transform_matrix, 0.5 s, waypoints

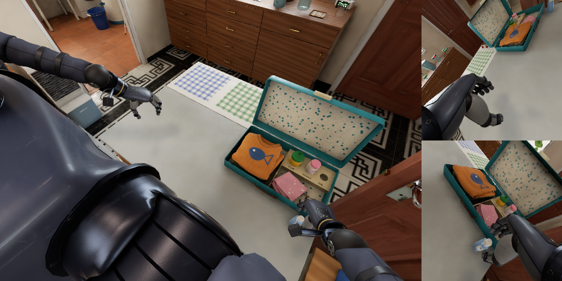R 380 -418 104, 0 0 -100, 92 39 0, 46, tips 15 16 125, 21 77 125, 4 77 125, -12 78 122, -28 80 110. L 377 257 203, 0 0 -100, -80 59 0, 61, tips 15 -9 125, 21 -85 125, 4 -86 126, -12 -85 122, -27 -88 109. Base. Camera 87 -258 765, 47 33 -82, 57 -82 -1
right matrix: -0.387 0.922 -0.003 0.380 0.922 0.387 0.000 -0.418 0.001 -0.003 -1.000 0.104; gripper: 0.046; thumb: 0.015 0.016 0.125; index: 0.021 0.077 0.125; middle: 0.004 0.077 0.125; ring: -0.012 0.078 0.122; little: -0.028 0.080 0.110
left matrix: -0.594 -0.805 0.003 0.377 -0.805 0.594 0.003 0.257 -0.005 -0.001 -1.000 0.203; gripper: 0.061; thumb: 0.015 -0.009 0.125; index: 0.021 -0.085 0.125; middle: 0.004 -0.086 0.126; ring: -0.012 -0.085 0.122; little: -0.027 -0.088 0.109
base: 0.000 0.000 0.000

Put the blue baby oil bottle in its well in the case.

right matrix: -0.388 0.922 -0.004 0.378 0.922 0.388 0.000 -0.419 0.002 -0.004 -1.000 0.063; gripper: 0.043; thumb: 0.015 0.017 0.125; index: 0.021 0.076 0.125; middle: 0.004 0.076 0.125; ring: -0.012 0.077 0.122; little: -0.027 0.079 0.110
left gripper: 0.062; little: -0.027 -0.087 0.109
base: 0.000 0.000 0.001
